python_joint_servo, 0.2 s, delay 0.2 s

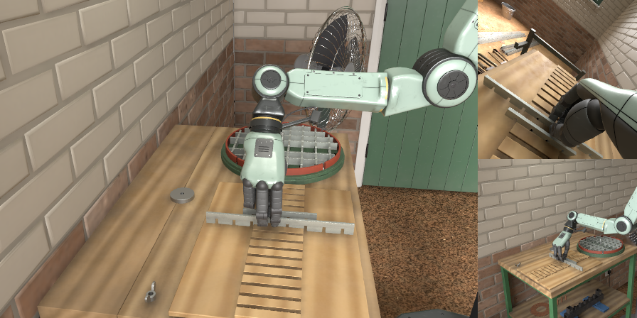R joints 11 19 75 37 -88 -82, 600 25 28, 0 0 -100, 32 95 0, 0, tips 20 48 148, 30 66 150, 7 66 149, -13 50 69. Torso joints 793. Base. Camera 776 733 514, -14 -88 -44, -99 16 -1
arm.servo_j([0.193, 0.323, 1.309, 0.641, -1.539, -1.434])
arm.gripper.move(0.000)
arm.move_thumb(0.020, 0.048, 0.148)
arm.move_index(0.030, 0.066, 0.150)
arm.move_middle(0.007, 0.066, 0.149)
arm.move_ring(-0.013, 0.050, 0.069)
torso.move(0.793)
base.move(0.000, 0.000, 0.000)

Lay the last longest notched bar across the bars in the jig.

arm.servo_j([0.196, 0.320, 1.333, 0.640, -1.557, -1.425])
arm.move_thumb(0.023, 0.073, 0.137)
arm.move_index(0.027, 0.051, 0.144)
arm.move_middle(0.007, 0.054, 0.143)
arm.move_ring(-0.013, 0.051, 0.068)
